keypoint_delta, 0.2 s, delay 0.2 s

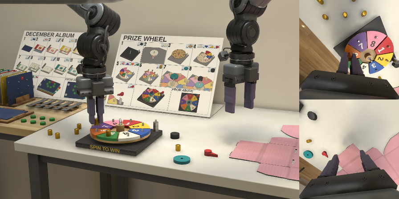R 252 309 1140, 0 100 0, 81 0 58, 66. L -155 343 1139, 0 100 0, 93 0 37, 13. Base. Camera 421, 0 24 97, 100 1 0

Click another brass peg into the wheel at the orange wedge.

R500500500 L500506500488499496512499505 B500500500
